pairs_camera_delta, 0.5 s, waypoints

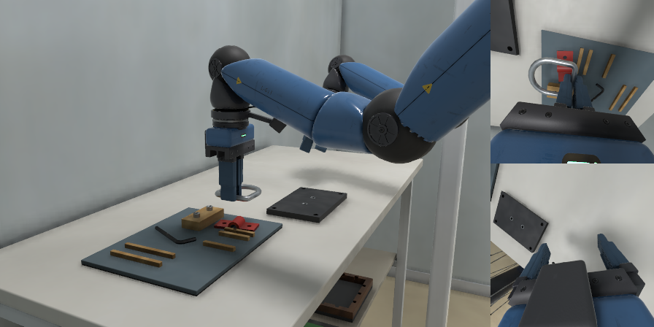R 179 -44 1210, -36 93 -8, -25 -1 97, 94. L -26 53 842, 0 98 22, -47 20 -86, 9. Camera 1159, 0 -98 -22

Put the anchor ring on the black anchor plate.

R: position x=+0 y=+0 z=+0 | L: position x=+141 y=-30 z=+134 rotation rx=-0.1 ry=+0.6 rz=-0.4 grip=-9
